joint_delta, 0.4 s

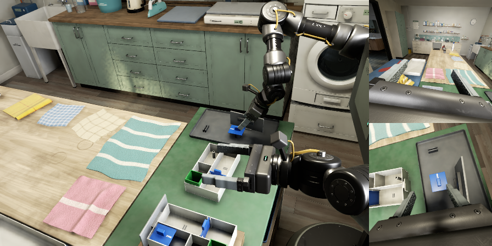R joints 108 11 -123 125 -72 -30 30, 517 -149 982, 53 -7 -84, -14 -99 -1, 77. L joints 6 92 15 141 -35 -42 -72, 515 413 1300, 100 -6 -7, -7 -98 -18, 110. Torso joints 777. Base. Camera 407 858 1769, 28 -74 -61, -96 -27 -11

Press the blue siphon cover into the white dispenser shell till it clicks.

R503485474512478519604500 L501498500500498500500500 B500500500
